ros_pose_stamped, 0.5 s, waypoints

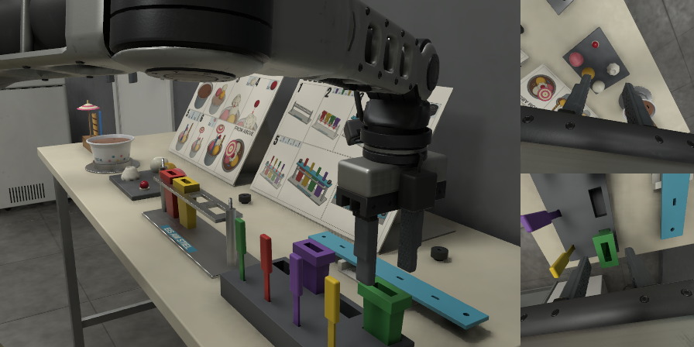R 415 -409 119, 0 0 -100, 100 -4 0, 50. L 400 362 261, 1 0 -100, -62 78 -1, 46. Base. Camera 12 -776 374, 53 80 -27, 84 -55 -1
right_pose: {position: {x: 0.4150, y: -0.4090, z: 0.1186}, orientation: {x: -0.722, y: -0.691, z: 0.000, w: 0.002}}
right_gripper: {position: 0.0498}
left_pose: {position: {x: 0.3996, y: 0.3623, z: 0.2612}, orientation: {x: -0.330, y: 0.944, z: -0.002, w: 0.002}}
left_gripper: {position: 0.0461}
base: {forward: 0.0000, left: 0.0000, turn_left: 0.000}

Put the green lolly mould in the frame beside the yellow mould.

right_pose: {position: {x: 0.4149, y: -0.4073, z: 0.0915}, orientation: {x: -0.725, y: -0.688, z: -0.001, w: -0.003}}
left_pose: {position: {x: 0.3996, y: 0.3621, z: 0.2613}, orientation: {x: -0.330, y: 0.944, z: -0.002, w: 0.002}}
base: {forward: -0.0002, left: 0.0000, turn_left: 0.000}
